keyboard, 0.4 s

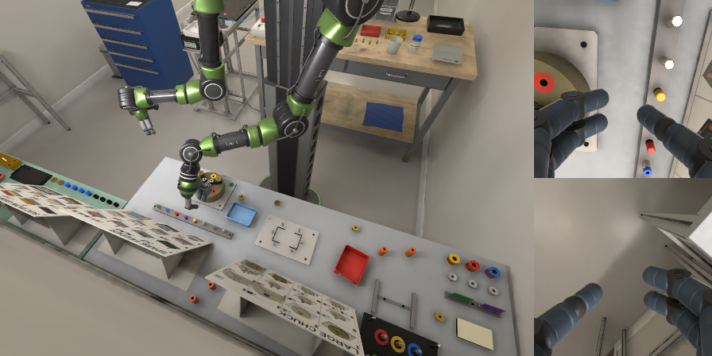R -605 846 915, 1 100 0, 34 0 -94, 34, tips 0 -26 146, 12 25 147, -12 25 146. L -306 853 501, 0 100 1, -40 1 -92, 24, tips 0 21 145, 12 -20 146, -12 -20 146. Base. Camera 1808, -4 81 58, 100 4 0

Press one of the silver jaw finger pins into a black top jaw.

L> d5 f26 s39 q1
